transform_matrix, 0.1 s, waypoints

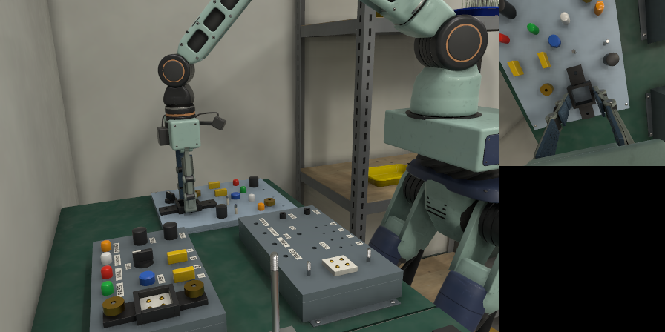R 565 -171 27, 0 0 -100, 0 100 0, 51. Base. Camera 713 704 348, -31 -91 -28, -94 33 -3
matrix: -1.000 0.001 0.000 0.565 0.001 1.000 0.002 -0.171 0.000 0.002 -1.000 0.027; gripper: 0.051
base: 0.000 0.000 0.000

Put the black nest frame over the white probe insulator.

matrix: -1.000 -0.001 -0.003 0.565 -0.001 1.000 0.003 -0.171 0.003 0.003 -1.000 0.034; gripper: 0.041
